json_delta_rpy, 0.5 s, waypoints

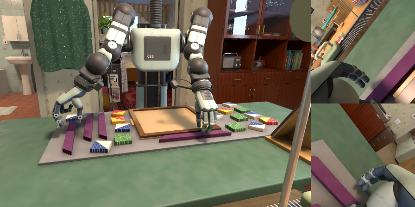R 599 -351 62, 0 1 -100, 16 -99 -1, 36, tips 13 15 104, 20 64 105, 5 64 105, -9 34 56. L 655 68 47, 0 -1 -100, -100 -9 1, 33, tips 12 -17 105, 20 -62 105, 5 -62 105, -8 -34 56. Base. Camera 1229 -172 297, -95 14 -28, 14 99 1

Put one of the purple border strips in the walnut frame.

{"right": {"position": {"x": 0.2, "y": 0.0, "z": -0.2}, "thumb": {"thumb_x": 0.2, "thumb_y": 0.1, "thumb_z": 0.0}, "index": {"index_x": 0.0, "index_y": -0.7, "index_z": 0.5}, "middle": {"middle_x": 0.0, "middle_y": -0.4, "middle_z": 0.2}, "ring": {"ring_x": 0.0, "ring_y": 0.0, "ring_z": -0.1}}, "left": {"position": {"x": 7.3, "y": -1.2, "z": -25.0}, "grip": 0.40, "thumb": {"thumb_x": 0.7, "thumb_y": -1.2, "thumb_z": -0.9}, "index": {"index_x": 0.8, "index_y": -0.5, "index_z": 0.0}, "middle": {"middle_x": 0.0, "middle_y": -0.1, "middle_z": 0.9}, "ring": {"ring_x": 0.0, "ring_y": 0.0, "ring_z": 0.1}}, "base": {"forward": 0.0, "left": -0.1, "turn_left": 0.0}}
